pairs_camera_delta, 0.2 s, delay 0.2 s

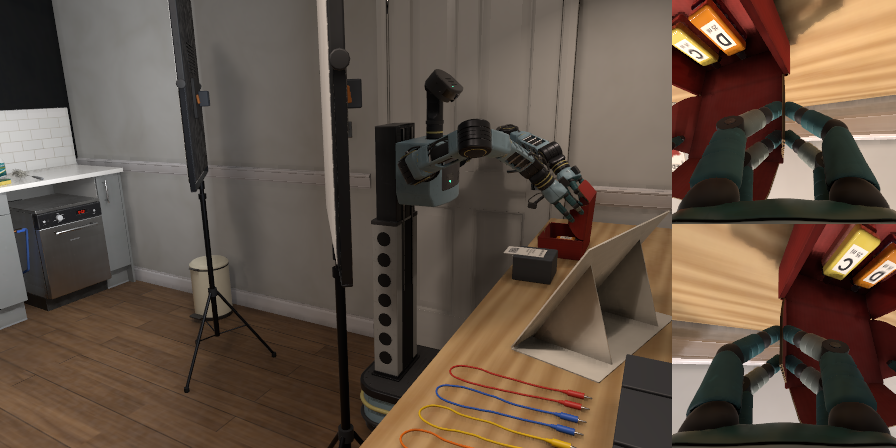R 774 -30 1654, 69 72 5, 20 -26 94, 0, tips 19 -8 130, 19 5 130, -19 6 129, -19 -6 129. L 894 -84 1837, 41 83 -36, 82 -16 55, 0, tips 18 5 130, 19 -7 130, -19 -7 131, -19 5 130. Base. Camera 1392, -4 -97 -25

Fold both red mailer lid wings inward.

R: position x=+0 y=+4 z=-11 rotation rx=+0.0 ry=-15.7 rz=-4.4 thumb thumb_x=+0 thumb_y=+25 thumb_z=-15 index index_x=+0 index_y=-35 index_z=-28 middle middle_x=+0 middle_y=-31 middle_z=-23 ring ring_x=+0 ring_y=+31 ring_z=-23 | L: position x=+9 y=-1 z=+4 rotation rx=-0.2 ry=+15.8 rz=+4.3 thumb thumb_x=+0 thumb_y=-24 thumb_z=-15 index index_x=+0 index_y=+35 index_z=-27 middle middle_x=+0 middle_y=+38 middle_z=-31 ring ring_x=+0 ring_y=-34 ring_z=-28 | base forward=+0 left=+0 turn_left=+0.0
